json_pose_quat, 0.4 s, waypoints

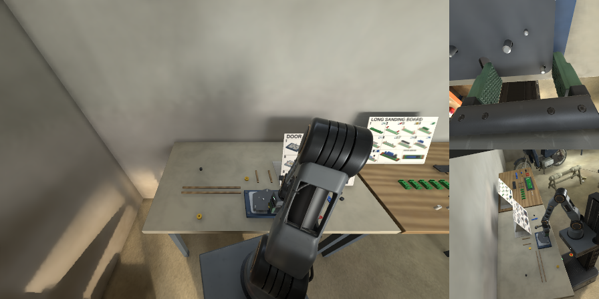R 282 -197 923, 0 0 -100, -17 -98 0, 72. Base. Camera 19 146 1616, 71 -19 -68, -26 -97 0
{"arm": {"position": [0.282, -0.197, 0.923], "rotation": [0.001, 0.996, -0.088, 0.001], "gripper": 0.072}, "base": [0.000, 0.000, 0.000]}

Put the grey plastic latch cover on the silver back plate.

{"arm": {"position": [0.283, -0.196, 0.911], "rotation": [0.000, 0.996, -0.091, -0.001], "gripper": 0.062}}
